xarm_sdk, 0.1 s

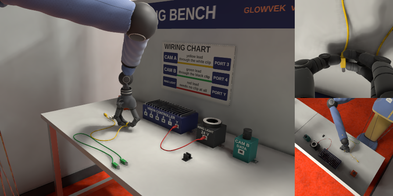R 727 -183 19, 0 0 -100, -34 94 0, 6, tips 0 -17 158, 15 8 160, -15 14 159. Base. Camera 36 -1150 518, 63 73 -28, 76 -65 1
arm.set_servo_cartesian([726.8, -182.6, 18.5, -179.9, -0.2, -160.0])
arm.set_gripper_position(31)
arm.move_thumb(0.0, -17.3, 158.1)
arm.move_index(15.2, 7.5, 160.0)
arm.move_middle(-15.2, 14.1, 158.7)
base.move(0.0, 0.0, 0.0)

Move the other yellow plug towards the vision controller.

arm.set_servo_cartesian([742.4, -159.4, 8.0, -180.1, 0.3, -157.5])
arm.set_gripper_position(0)
arm.move_thumb(0.0, -0.7, 147.7)
arm.move_index(15.2, -7.1, 150.8)
arm.move_middle(-15.2, 1.3, 152.1)
